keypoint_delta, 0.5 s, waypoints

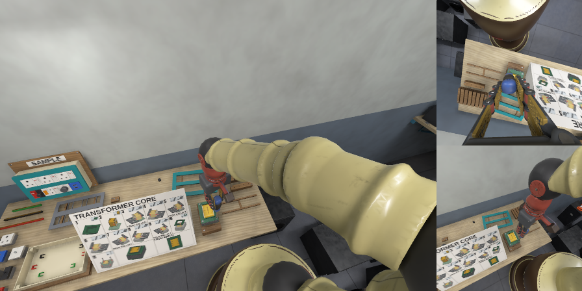R -7 643 296, 1 100 0, -85 1 -53, 31. Base. Camera 1687, 0 75 66, 100 0 0

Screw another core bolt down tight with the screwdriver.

R500504500496501450503500549 B500500500
